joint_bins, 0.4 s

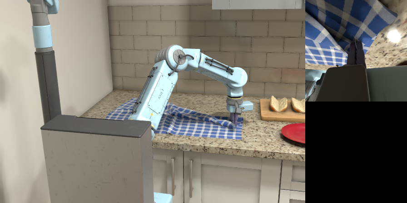R joints 9 44 -35 81 6 74 -96, 571 -287 930, 0 0 -100, 45 -89 0, 2. Torso joints 459. Base. Camera -974 -385 1541, 91 27 -32, 27 -96 -3

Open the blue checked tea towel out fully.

128 126 128 125 124 133 128 2 128 128 128 128
